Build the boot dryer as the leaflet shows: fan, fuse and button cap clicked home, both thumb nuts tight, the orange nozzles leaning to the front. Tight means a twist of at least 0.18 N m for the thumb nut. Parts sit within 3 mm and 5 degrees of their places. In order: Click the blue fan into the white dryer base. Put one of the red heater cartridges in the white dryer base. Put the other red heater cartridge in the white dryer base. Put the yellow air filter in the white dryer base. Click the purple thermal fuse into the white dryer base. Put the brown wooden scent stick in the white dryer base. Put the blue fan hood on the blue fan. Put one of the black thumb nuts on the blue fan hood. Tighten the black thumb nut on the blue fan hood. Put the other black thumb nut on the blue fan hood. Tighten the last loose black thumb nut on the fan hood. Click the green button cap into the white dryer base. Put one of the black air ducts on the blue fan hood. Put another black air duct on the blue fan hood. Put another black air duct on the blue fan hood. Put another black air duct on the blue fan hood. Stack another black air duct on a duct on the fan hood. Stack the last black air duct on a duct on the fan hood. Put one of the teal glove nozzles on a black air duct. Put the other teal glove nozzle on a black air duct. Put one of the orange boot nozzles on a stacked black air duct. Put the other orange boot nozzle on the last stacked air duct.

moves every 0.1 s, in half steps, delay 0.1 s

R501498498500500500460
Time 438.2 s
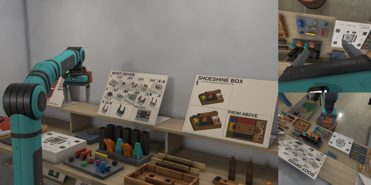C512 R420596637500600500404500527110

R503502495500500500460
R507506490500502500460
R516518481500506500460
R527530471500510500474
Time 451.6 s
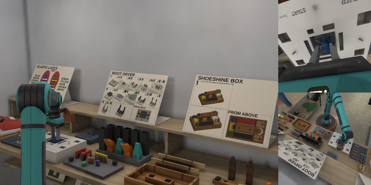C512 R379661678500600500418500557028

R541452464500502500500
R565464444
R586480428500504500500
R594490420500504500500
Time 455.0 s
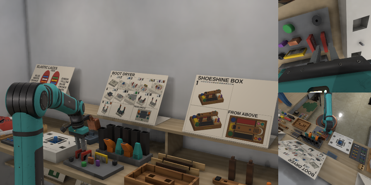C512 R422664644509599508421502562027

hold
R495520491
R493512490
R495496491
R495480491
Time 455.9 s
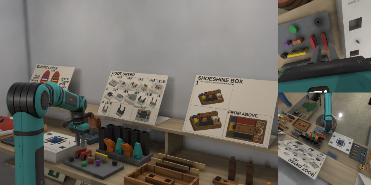C512 R421658642504600504422501562027

R500492500524500482500
R502496501528500478500
R502496501530500479500
R500496500528498478500
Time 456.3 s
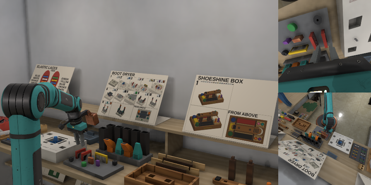C512 R421658643517596521422500562027

R500496500524500482500
R500496500520500485500
R500498500514500489500
R500496500510500493500
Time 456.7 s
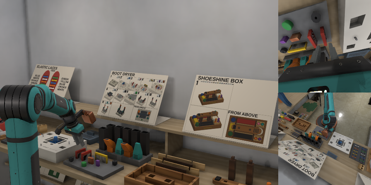C512 R421657643525592531422500562027

hold
R499498497503500499500
hold
hold
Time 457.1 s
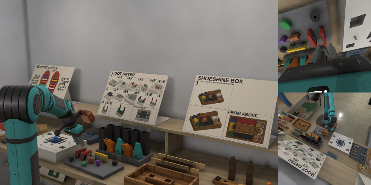C512 R421657643526591533422500562027

hold
R501502498
R501508498
R500522500
R498532499
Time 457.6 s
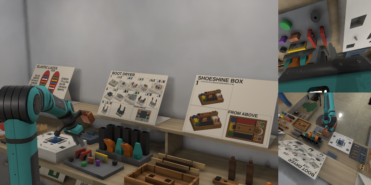C512 R421658643526591533422500562027

R498540499
R498540499
R499532497
R500520500
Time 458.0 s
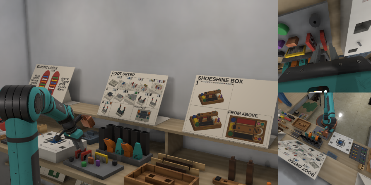C512 R421666643526591533422500562027

R499508497
hold
hold
R501498498
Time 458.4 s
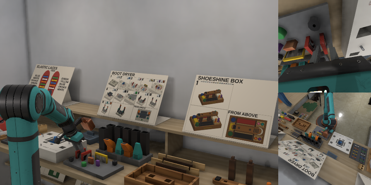C512 R421668643526591533422500562027

hold
R501498498500500500472
hold
hold
hold
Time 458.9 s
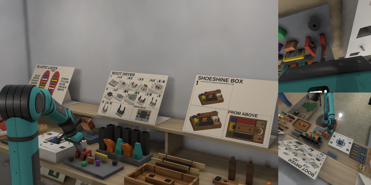C512 R421668643526591533422500562010

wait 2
R501490498
R501480498
R501468498
R501460498
R501450498
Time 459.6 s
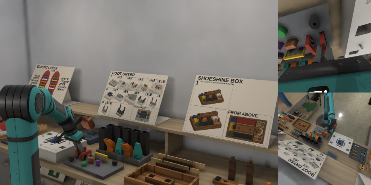C512 R421664643526591533422500562010

R498438499
R494418504
R483406512
R458416533500498500500
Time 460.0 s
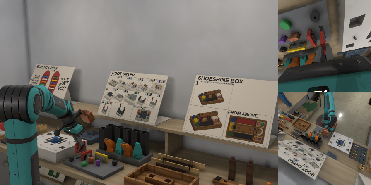C512 R421653644526591533422500562010

R431442554
R410470571500496500500
R403488576
R401496575502496501500
